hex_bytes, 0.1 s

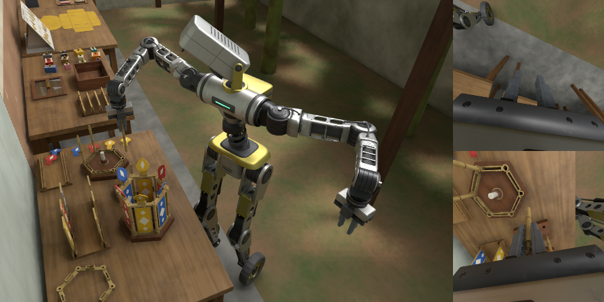R -429 978 1335, 0 100 0, 91 0 41, 11. L 431 891 732, 0 100 0, 59 0 -81, 27. Base. Camera 1233, 3 63 77, 100 -5 0

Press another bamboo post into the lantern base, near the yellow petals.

8ED7AC7FE800800800FFF800800800800800800C07800800800
